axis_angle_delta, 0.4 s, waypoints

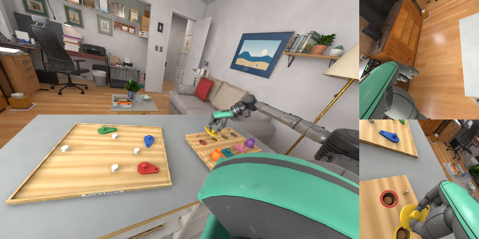R 285 -670 96, 1 0 -100, 97 24 1, 6, tips 15 31 124, 16 59 125, 7 45 63, -10 42 56, -22 42 51. L 447 219 385, 0 0 -100, -100 0 0, 96, tips 15 12 123, 21 -106 124, 4 -106 125, -13 -107 122, -28 -104 102. Base. Head -55 20. Camera 178 -77 415, 43 -77 -47, -79 -57 21

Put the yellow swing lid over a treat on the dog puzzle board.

right position: -2.2 -1.9 -0.8; rotation: -0.25 0.37 0.89 1.1; gripper: 0.0; thumb: 0.1 0.9 -0.3; index: 0.2 -0.9 -0.3; middle: 0.0 0.0 0.0; ring: 0.0 0.0 0.0; little: 0.1 -0.1 0.0
left position: 0.0 0.0 0.0
base: 0.0 0.0 0.0
